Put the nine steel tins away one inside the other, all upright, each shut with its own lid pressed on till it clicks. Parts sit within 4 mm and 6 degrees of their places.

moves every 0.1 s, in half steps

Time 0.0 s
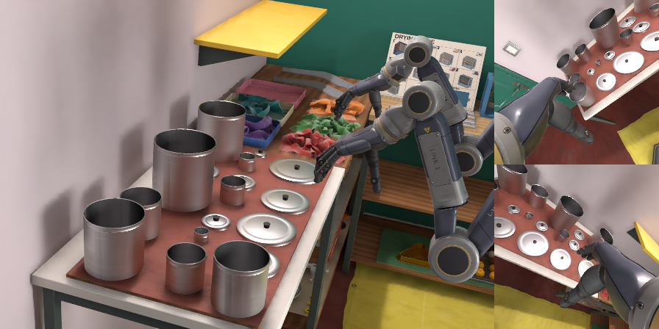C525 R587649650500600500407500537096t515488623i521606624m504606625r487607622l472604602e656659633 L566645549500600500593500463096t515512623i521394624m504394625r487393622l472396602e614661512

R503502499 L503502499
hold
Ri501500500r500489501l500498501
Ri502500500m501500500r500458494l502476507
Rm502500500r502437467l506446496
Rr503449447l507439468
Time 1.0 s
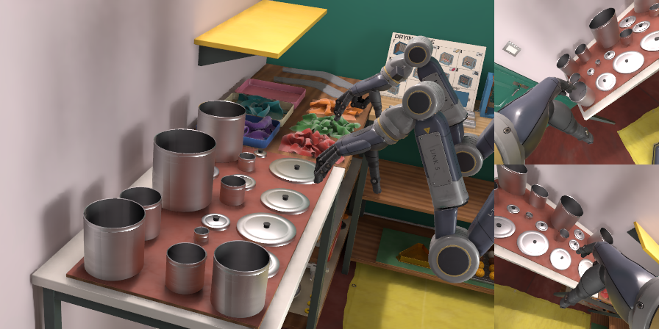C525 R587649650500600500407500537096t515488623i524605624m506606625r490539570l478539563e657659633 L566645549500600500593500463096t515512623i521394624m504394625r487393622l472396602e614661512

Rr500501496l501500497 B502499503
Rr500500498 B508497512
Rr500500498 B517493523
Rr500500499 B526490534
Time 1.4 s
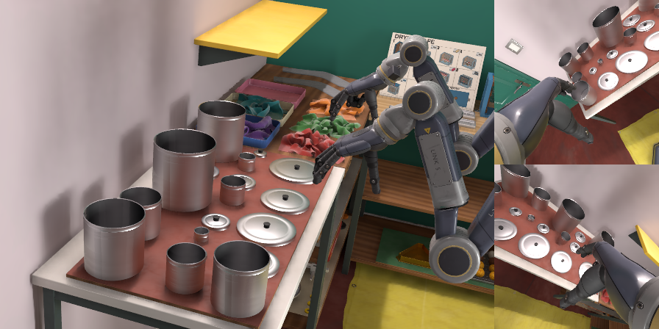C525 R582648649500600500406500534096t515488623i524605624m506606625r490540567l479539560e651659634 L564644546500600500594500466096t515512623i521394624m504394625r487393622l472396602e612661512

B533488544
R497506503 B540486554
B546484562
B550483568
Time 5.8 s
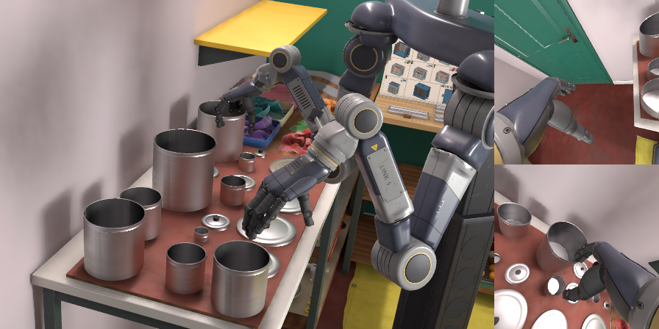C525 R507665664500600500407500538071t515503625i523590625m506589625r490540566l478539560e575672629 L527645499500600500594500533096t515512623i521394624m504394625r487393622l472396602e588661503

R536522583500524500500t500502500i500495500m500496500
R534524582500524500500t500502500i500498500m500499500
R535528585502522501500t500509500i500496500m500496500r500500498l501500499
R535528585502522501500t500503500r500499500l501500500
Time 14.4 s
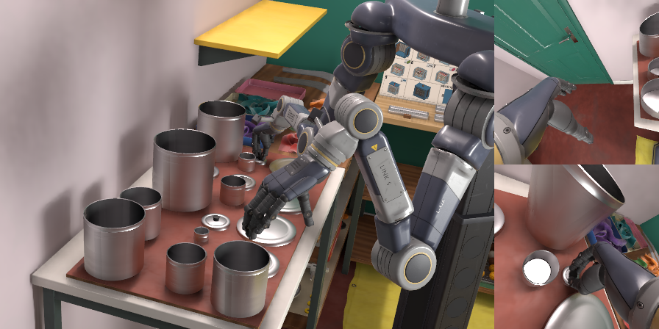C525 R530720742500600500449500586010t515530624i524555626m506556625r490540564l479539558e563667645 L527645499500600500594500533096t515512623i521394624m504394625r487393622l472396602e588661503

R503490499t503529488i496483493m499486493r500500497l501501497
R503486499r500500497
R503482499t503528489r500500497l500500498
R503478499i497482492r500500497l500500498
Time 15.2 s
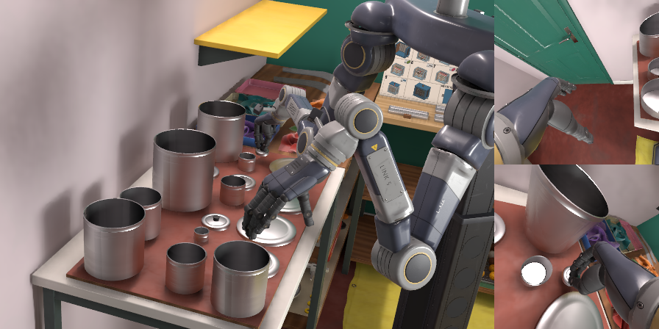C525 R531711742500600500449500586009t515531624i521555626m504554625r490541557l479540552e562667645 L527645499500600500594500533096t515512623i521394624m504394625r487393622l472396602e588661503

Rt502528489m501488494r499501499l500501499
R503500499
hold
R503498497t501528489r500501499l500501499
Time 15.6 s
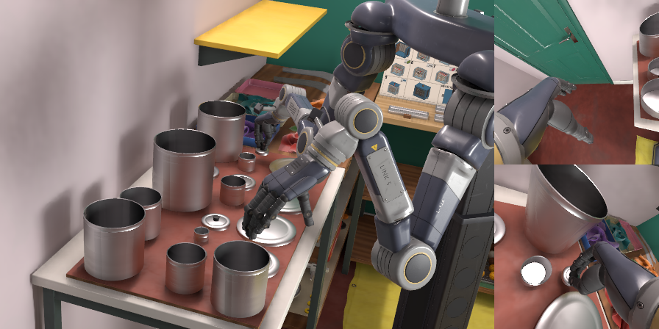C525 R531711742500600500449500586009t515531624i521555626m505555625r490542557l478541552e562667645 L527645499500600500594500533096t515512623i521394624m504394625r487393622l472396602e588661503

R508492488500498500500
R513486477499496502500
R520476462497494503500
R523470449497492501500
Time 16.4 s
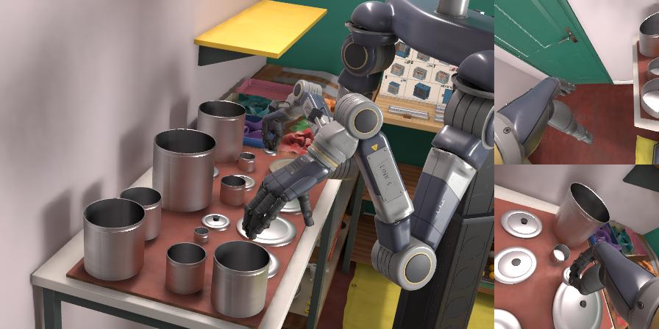C525 R536701718498600497437501578009t514531624i521555626m505555625r490542556l478542551e574672631 L527645499500600500594500533096t515512623i521394624m504394625r487393622l472396602e588661503

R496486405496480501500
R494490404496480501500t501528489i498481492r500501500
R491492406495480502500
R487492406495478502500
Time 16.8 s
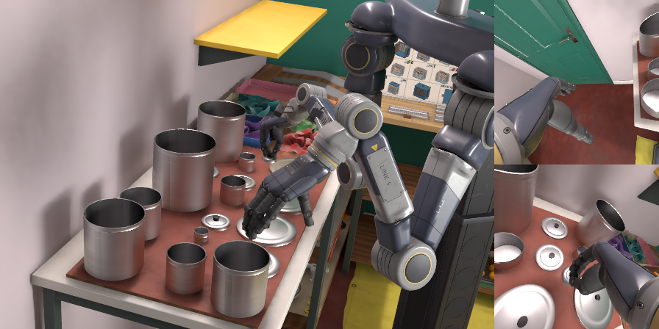C525 R534698697498600494427503568009t512531624i522554626m505555626r490543556l478542551e587671620 L527645499500600500594500533096t515512623i521394624m504394625r487393622l472396602e588661503

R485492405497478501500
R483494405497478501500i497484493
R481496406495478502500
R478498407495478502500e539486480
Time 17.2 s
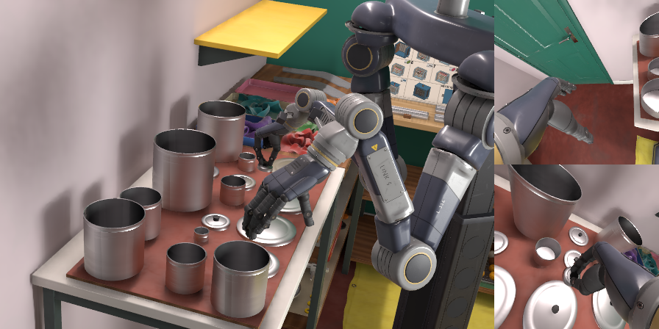C525 R529696677499600492416503554009t510530624i519554626m505556626r490543556l478542551e601668613 L527645499500600500594500533096t515512623i521394624m504394625r487393622l472396602e588661503

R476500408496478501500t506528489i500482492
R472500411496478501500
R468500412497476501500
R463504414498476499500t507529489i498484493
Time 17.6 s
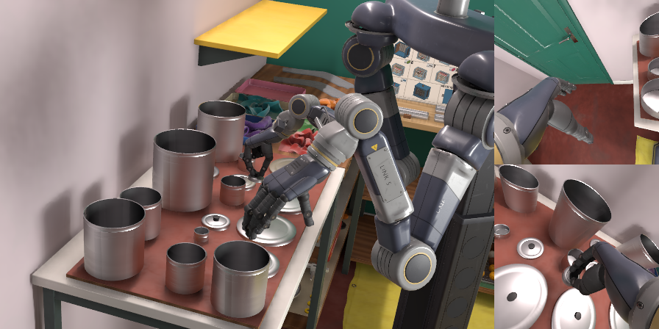C525 R523696659500600490409504541008t510530624i522553626m505556626r490543556l478542551e608665611 L527645499500600500594500533096t515512623i521394624m504394625r487393622l472396602e588661503

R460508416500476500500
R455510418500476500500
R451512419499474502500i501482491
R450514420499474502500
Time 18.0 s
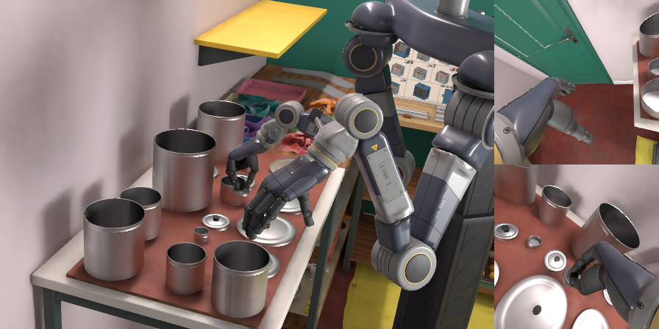C525 R511699639502599490402504521009t512529624i519554626m505555625r490543556l478542551e609666617 L527645499500600500594500533096t515512623i521394624m504394625r487393622l472396602e588661503

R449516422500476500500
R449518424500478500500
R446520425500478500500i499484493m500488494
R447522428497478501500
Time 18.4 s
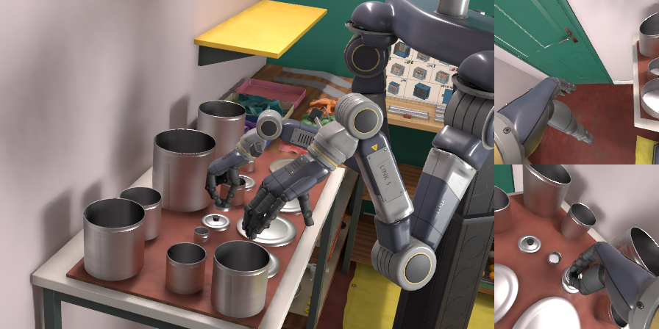C525 R499703623504599491400505504009t512530624i522553625m505555625r490543556l478542551e600670623 L527645499500600500594500533096t515512623i521394624m504394625r487393622l472396602e588661503

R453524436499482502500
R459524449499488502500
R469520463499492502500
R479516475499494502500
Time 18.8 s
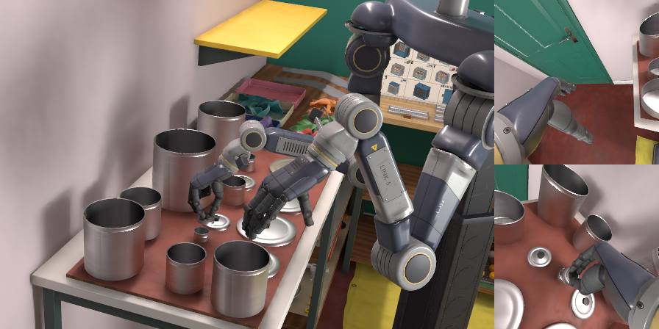C525 R491707614505599491400504495009t511530624i522553625m505555625r490543556l478542551e591671627 L527645499500600500594500533096t515512623i521394624m504394625r487393622l472396602e588661503

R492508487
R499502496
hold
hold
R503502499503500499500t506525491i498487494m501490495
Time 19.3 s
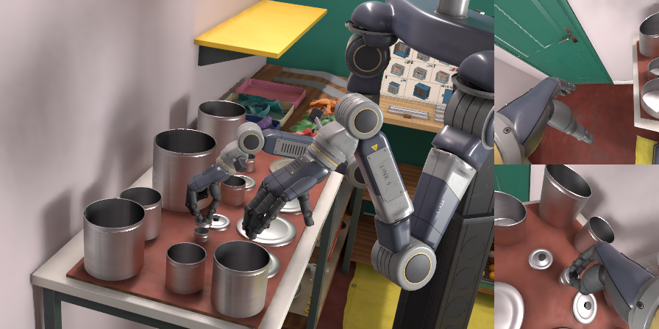C525 R490708612505599491400504494009t511530624i522553625m505555625r490543556l478542551e590672627 L527645499500600500594500533096t515512623i521394624m504394625r487393622l472396602e588661503

R501504498506500496500t506522493i499488495m501492496
R501508496506500496500t505520494i499489496
R501510498506500496500t504518494i498491496m500493496
R501510498506500496500t504517495i497492497m500493497
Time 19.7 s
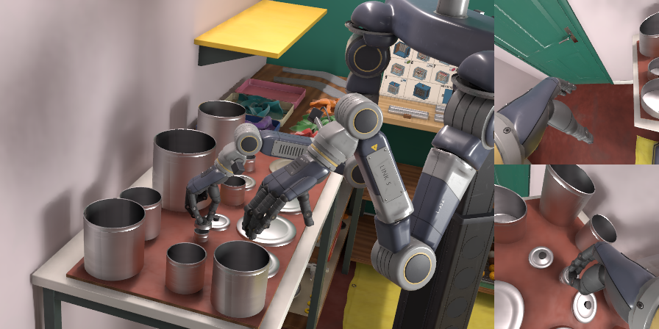C525 R489710612508600495400507494009t513530624i525552625m506556626r490543556l478542551e588672628 L527645499500600500594500533096t515512623i521394624m504394625r487393622l472396602e588661503

R499512497506500496500
R501512496506498496500t504515496m499493497
R501510496506498496500t503515496
R501508498505500498500
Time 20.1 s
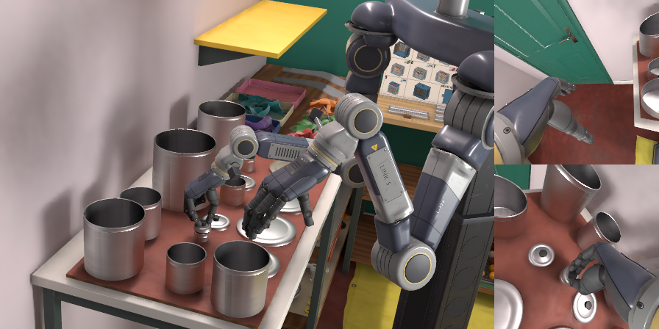C525 R489712612511599499401511494010t514529624i524553626m506555626r490543556l478542551e585672629 L527645499500600500594500533096t515512623i521394624m504394625r487393622l472396602e588661503

R503506499m500494497
hold
hold
hold
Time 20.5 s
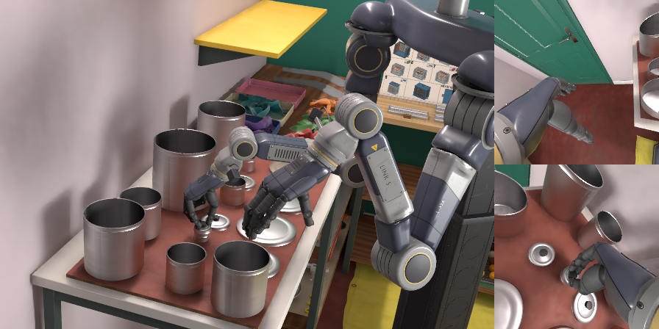C525 R489713612512599500401512494010t514529624i524553626m506555626r490543556l478542551e585672629 L527645499500600500594500533096t515512623i521394624m504394625r487393622l472396602e588661503

R502500501499500502500
R501502503499500504500
R501502503499500504500
R502502501499500504500
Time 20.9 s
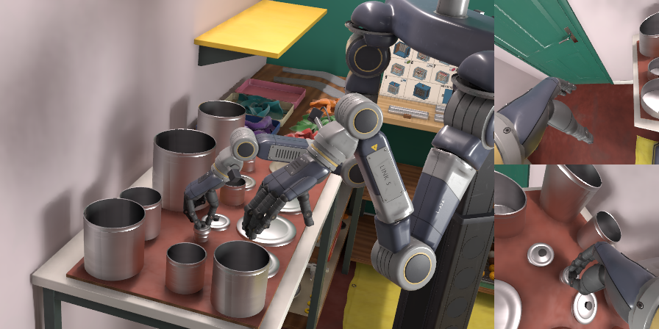C525 R489713612510600499401510494010t514529624i524553626m506555626r490543556l478542551e586672628 L527645499500600500594500533096t515512623i521394624m504394625r487393622l472396602e588661503

R502504501499500504500
R504506499499500504500
Rt503515496m500495498
R503504499
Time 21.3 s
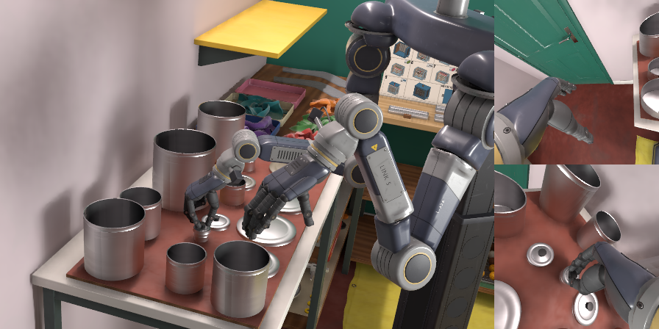C525 R489714612508600499400507494010t514529624i524553626m506555626r490543556l478542551e588672628 L527645499500600500594500533096t515512623i521394624m504394625r487393622l472396602e588661503

R501504498
R503506499
hold
R503504499
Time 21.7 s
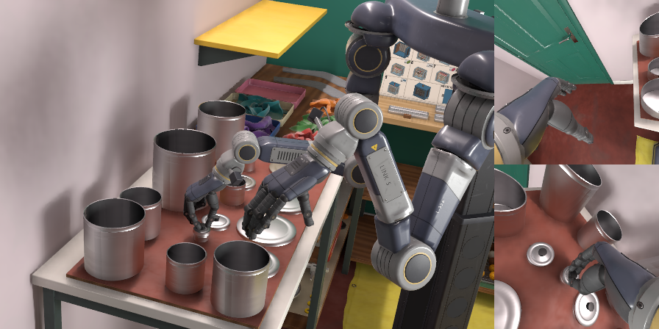C525 R489715612508600499400508494010t514529624i524553626m506556626r490543556l478542551e588672628 L527645499500600500594500533096t515512623i521394624m504394625r487393622l472396602e588661503

hold
R503502499
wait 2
R503502499
R503504499
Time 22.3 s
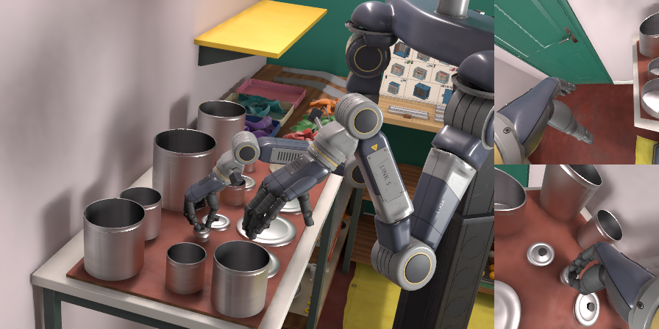C525 R489715612508600499400507494010t514529624i524553626m506556626r490543556l478542551e588672628 L527645499500600500594500533096t515512623i521394624m504394625r487393622l472396602e588661503

R503506499
R503506499
R503508499t504514496
R503510499
R504512499
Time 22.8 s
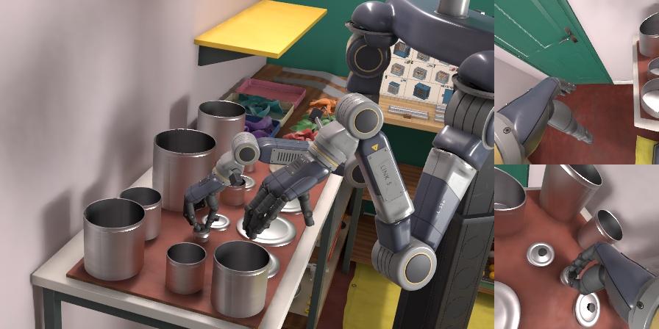C525 R489715612507600498400507494010t514529624i524553626m506555625r490543556l478542551e588672628 L527644499500600500594500533096t515512623i521394624m504394625r487393622l472396602e588661503

R504514499
hold
R504514499
R507516498
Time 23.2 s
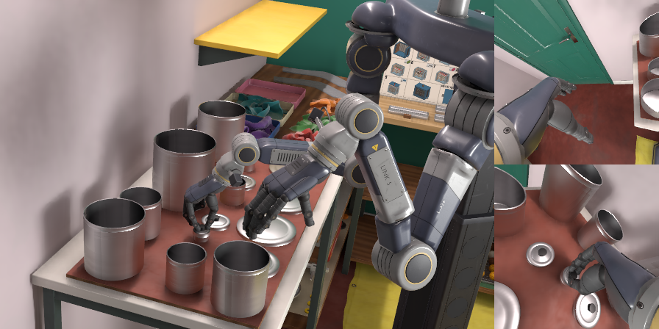C525 R488716612507600498400507494010t514528624i524552625m506554625r490543556l478542551e588672628 L527645499500600500594500533096t515512623i521394624m504394625r487393622l472396602e588661503

R507516498m500497499
hold
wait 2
R506512500
R506506500
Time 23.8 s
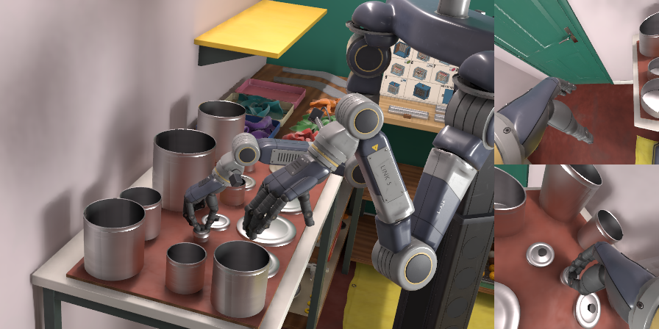C525 R488716612507600498400506494010t515528624i524552625m506554625r490543556l478542551e588672628 L527645499500600500594500533096t515512623i521394624m504394625r487393622l472396602e588661503

R507504498
R505500498t503516496
R505496498
R504492499
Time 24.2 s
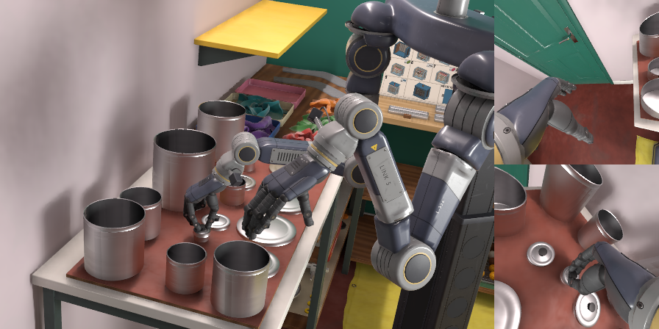C525 R489715612508600499400508494010t515529624i524553626m506555626r490543556l478542551e588672628 L527645499500600500594500533096t515512623i521394624m504394625r487393622l472396602e588661503

R503488499
R502488501
R503486499
R503484499
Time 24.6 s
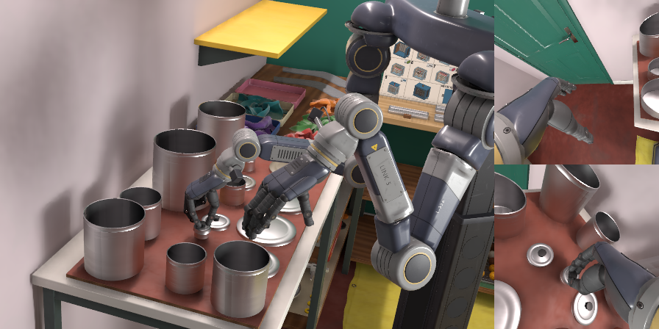C525 R489712612508600499400507494010t515529624i524553626m506556626r490543556l478542551e588672628 L527644499500600500594500533096t515512623i521394624m504394625r487393622l472396602e588661503

hold
R503496499
hold
hold
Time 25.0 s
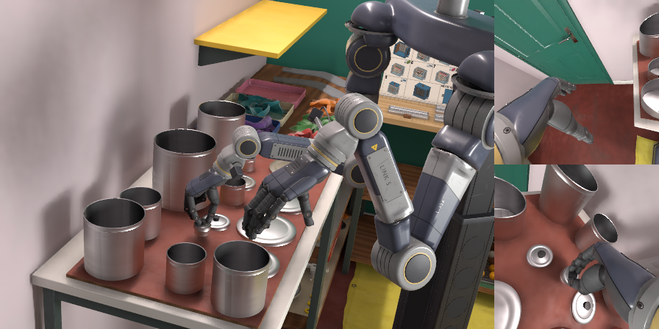C525 R489711612507600499400507494010t515529624i524553626m506556626r490543556l478542551e587672628 L527644499500600500594500533096t515512623i521394624m504394625r487393622l472396602e588661503

R509490505500504500500
R517478511500506500500
R525466520502508501500
R530458528502512501500
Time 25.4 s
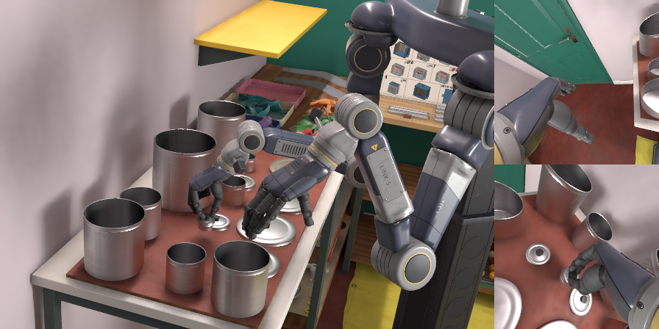C525 R492706615507600499400507498010t515529624i524553626m506556626r490543556l478542551e590672628 L527645499500600500594500533096t515512623i521394624m504394625r487393622l472396602e588661503

R540456542500518500500
R550458556501524498500
R555468566503526499500
R555476571503528499500
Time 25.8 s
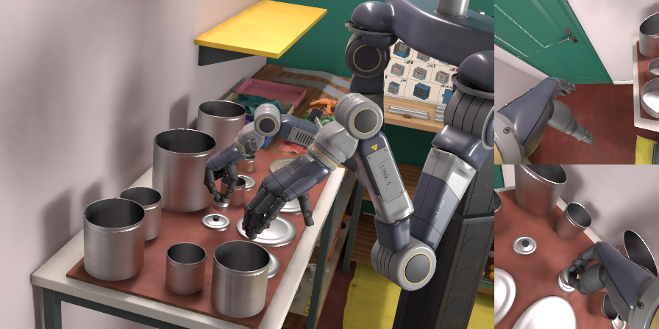C525 R501697627507600498401507514010t515529624i524553626m506556626r490543556l478542551e598670625 L527645499500600500594500533096t515512623i521394624m504394625r487393622l472396602e588661503

R555480573500528500500
R552482574500528500500
R550486575501528498500t502512497i498492497e516492472
R547490576503530499500t502513496i498492496
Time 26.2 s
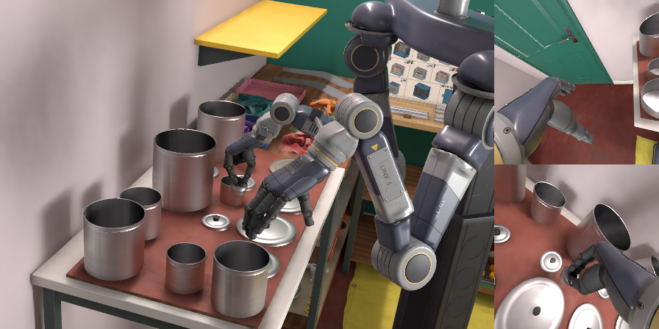C525 R513693643507600496407508535010t515530624i524553626m506556626r490543556l478542551e605668620 L527644499500600500594500533096t515512623i521394624m504394625r487393622l472396602e588661503

R547492576503530499500t501510498i498494497
R544494578501530498500
R540494578501530498500
R534496576502530501500m500496498
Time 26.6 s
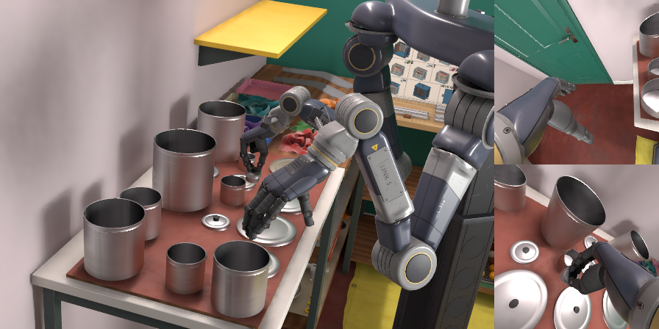C525 R522692660507600495417508556010t515529625i524553625m506556626r490543556l478542551e605667615 L527645499500600500594500533096t515512623i521394624m504394625r487393622l472396602e588661503

R527500573502530501500
R519504571501530498500
R511504570501530498500
R504504572503530499500
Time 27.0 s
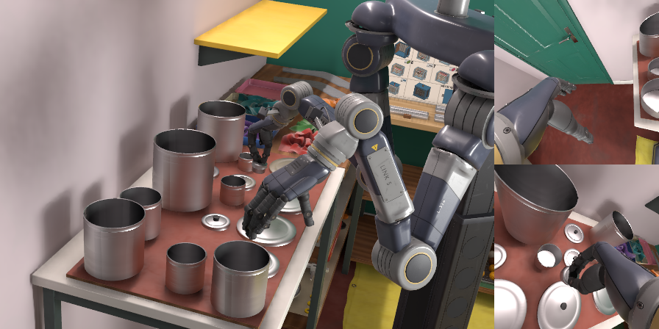C525 R526692676506600494432508573010t515529625i524553625m507556626r490543556l478542551e598669617 L527645499500600500594500533096t515512623i521394624m504394625r487393622l472396602e588661503

R500506572502530501500
R494508575500530500500
R490508575500530500500
R489508577502530501500t502512497
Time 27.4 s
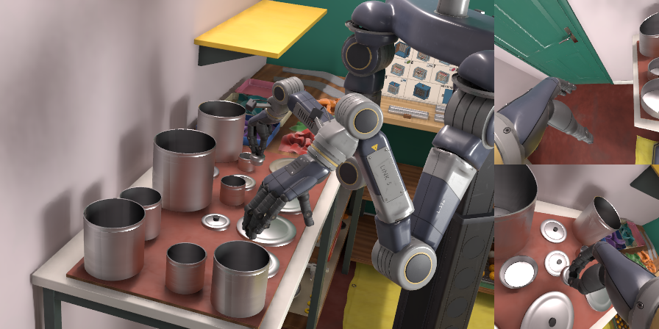C525 R524693693505600493450509586010t515529625i524553625m507556626r490543556l478542551e586672623 L527645499500600500594500533096t515512623i521394624m504394625r487393622l472396602e588661503

R489510579502530501500t502514496i499493497m499495497
R487512583502530501500t502515495i498492497m499494497
R488516587502528501500
R490518586500526500500t501514496
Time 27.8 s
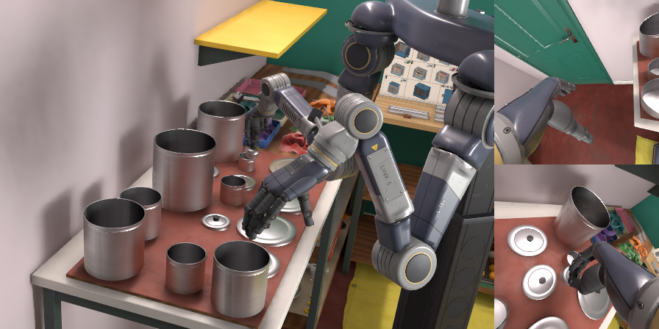C525 R521696711503600492471508595009t515530624i524553625m506556626r490543556l478542551e573671633 L527645499500600500594500533096t515512623i521394624m504394625r487393622l472396602e588661503

R493520574501522498500
R493520561503516499500
R496516545502512501500
R499510532502508501500
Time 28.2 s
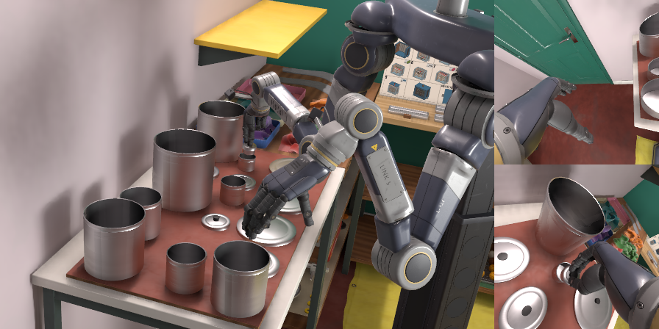C525 R519700725502600491484509598009t515530624i524553625m506556626r490543556l478542551e564669641 L527645499500600500594500533096t515512623i521394624m504394625r487393622l472396602e588661503

R501506515t502511497i499493498m500495498
Rt501509498i499494498m500496498
hold
Ri498495498
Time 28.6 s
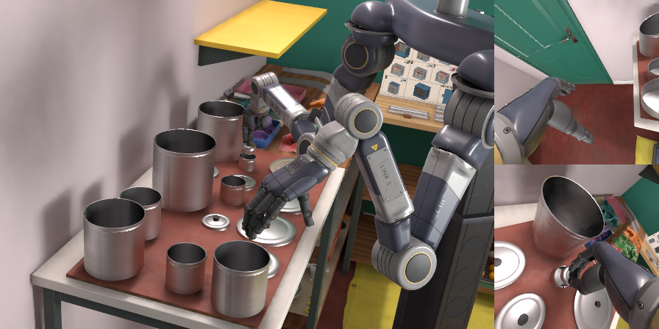C525 R519701727502600492486508599010t514529624i524552625m506556626r490543556l478542551e563668642 L527645499500600500594500533096t515512623i521394624m504394625r487393622l472396602e588661503

hold
hold
R501502498
R501506498499500502500
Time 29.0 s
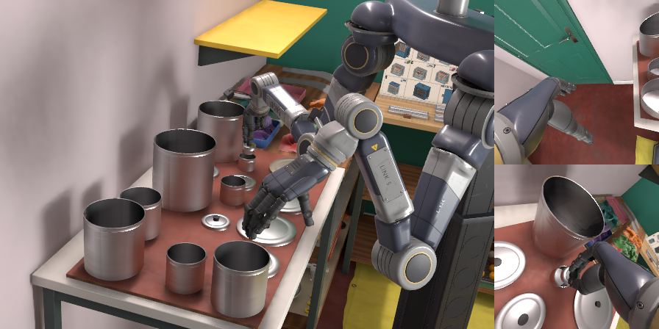C525 R519701727502600492485508599010t514529625i524552625m506556626r490543556l478542551e563668641 L527645499500600500594500533096t515512623i521394624m504394625r487393622l472396602e588661503

R501510498
R503512499
R503514499498500499500
R503516499
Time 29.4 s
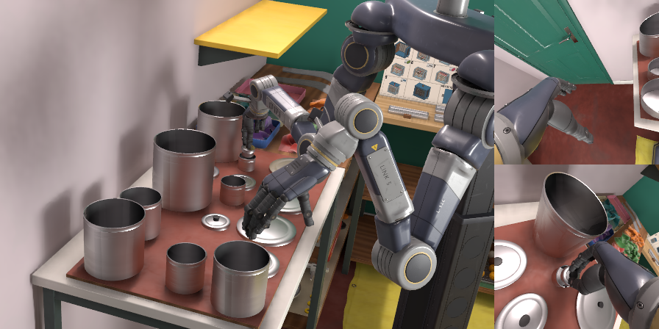C525 R518704727502600491485509599010t514529625i524552625m506556626r490543556l478542551e563668641 L527645499500600500594500533096t515512623i521394624m504394625r487393622l472396602e588661503

R502516501
R503518499
R503518499499500502500
R503518499
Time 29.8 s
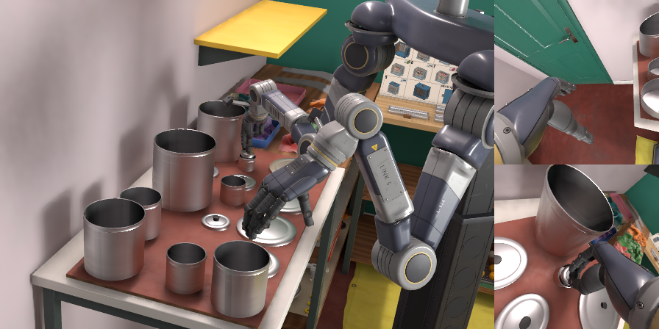C525 R518708727502600490485510598010t514529625i524552625m506556626r490543556l478542551e564668641 L527645499500600500594500533096t515512623i521394624m504394625r487393622l472396602e588661503

R502518501
R503518499
R504518499
R503516499
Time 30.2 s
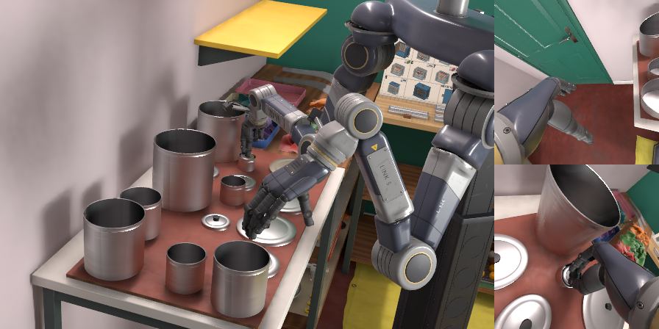C525 R518711727502600490485510598010t514529625i524552625m506556626r490543556l478542551e564669641 L527645499500600500594500533096t515512623i521394624m504394625r487393622l472396602e588661503

R503514499
R503512499
R503510499
R503510497t502511497m500497499
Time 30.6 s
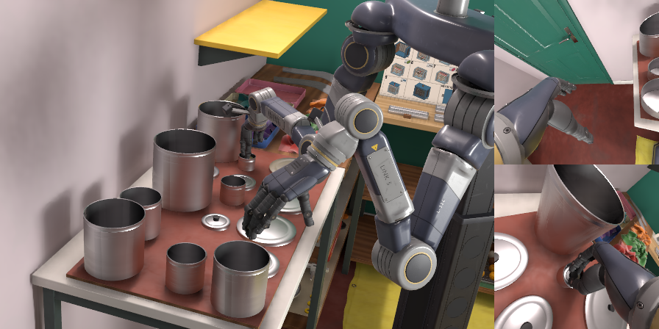C525 R518714728501600491485509598010t514529625i524552625m506555625r490543556l478542551e564669640 L527645499500600500594500533096t515512623i521394624m504394625r487393622l472396602e588661503

Rt502513496i498494497
Rt502515496i498493497m500497499
Rm500496499
hold
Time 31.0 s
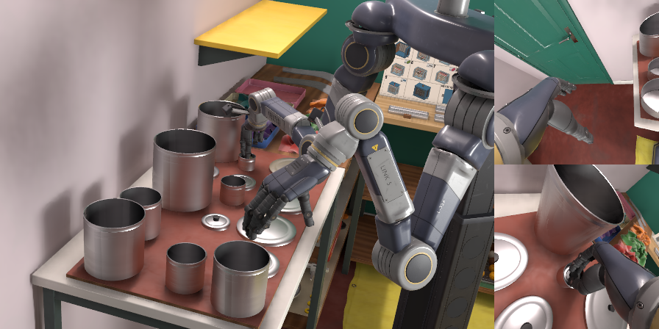C525 R518714728501600491485509599009t515529624i523552625m506555625r490543556l478542551e565669640 L527645499500600500594500533096t515512623i521394624m504394625r487393622l472396602e588661503

hold
R503506497t501514496
R503502497t501510498i499495498m500497499
R503502497t500503500i500499500m500499500
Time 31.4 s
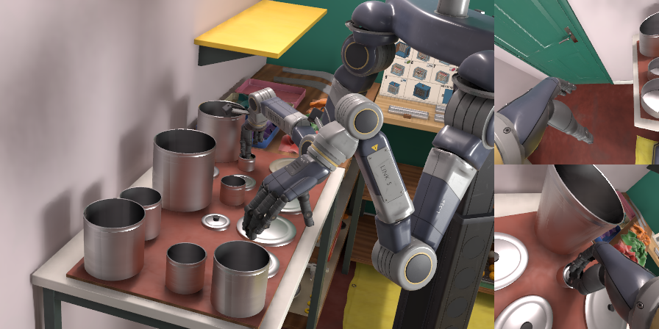C525 R518713727501600491485509598009t515530624i523552625m506555626r490543556l478542551e565669640 L527645499500600500594500533096t515512623i521394624m504394625r487393622l472396602e588661503

R504502495t500499500i500501500m500501500
Rt500498500i500503500m500503500
R504500495498500499500t500497500i500504500m500504500
R503498497t500495500i500506500m500506500
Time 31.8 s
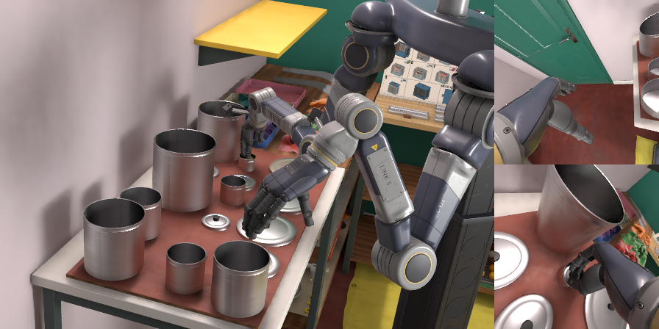C525 R518713727502600490485510598012t515529624i524555625m506557625r490543556l478542551e565669640 L527645499500600500594500533096t515512623i521394624m504394625r487393622l472396602e588661503

R503494499t500494500i500512500m500510500r500500503l500500503
R503486499t501494500i500509500m500510500r500499504l500499504
R503480497t501493500i500507500m500510500r500496505l501497506
R503474492t501497500i500504500m500505500r500498505l501498503
